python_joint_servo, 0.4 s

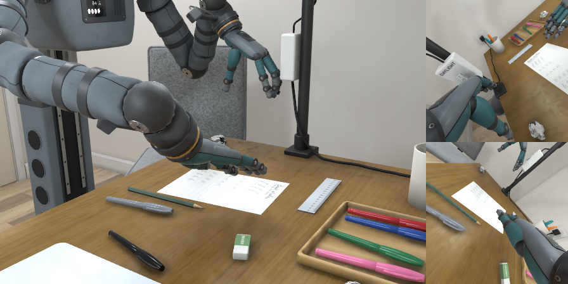R joints 54 37 -58 55 -75 71 87, 508 -178 776, 12 10 -99, -2 100 10, 28, tips 56 104 75, 27 141 100, 5 153 102, -17 144 97, -40 123 85. L joints 6 32 -6 144 24 -105 31, 358 192 883, 0 0 -100, -100 0 0, 96, tips 15 12 123, 21 -106 124, 4 -106 125, -13 -107 122, -28 -104 102. Torso joints 693. Camera 869 -703 1085, -54 79 -30, 83 56 -2
right.servo_j([0.948, 0.647, -1.004, 0.952, -1.300, 1.232, 1.522])
right.gripper.move(0.028)
right.move_thumb(0.056, 0.104, 0.075)
right.move_index(0.027, 0.141, 0.100)
right.move_middle(0.005, 0.153, 0.102)
right.move_ring(-0.017, 0.144, 0.097)
right.move_little(-0.040, 0.123, 0.085)
left.servo_j([0.103, 0.567, -0.113, 2.518, 0.426, -1.831, 0.533])
left.gripper.move(0.096)
left.move_thumb(0.015, 0.012, 0.123)
left.move_index(0.021, -0.106, 0.124)
left.move_middle(0.004, -0.106, 0.125)
left.move_ring(-0.013, -0.107, 0.122)
left.move_little(-0.028, -0.104, 0.102)
torso.move(0.693)

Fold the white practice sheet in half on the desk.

right.servo_j([0.961, 0.651, -1.059, 0.924, -1.237, 1.200, 1.656])
right.move_index(0.027, 0.143, 0.097)
left.servo_j([0.104, 0.567, -0.112, 2.519, 0.427, -1.832, 0.533])
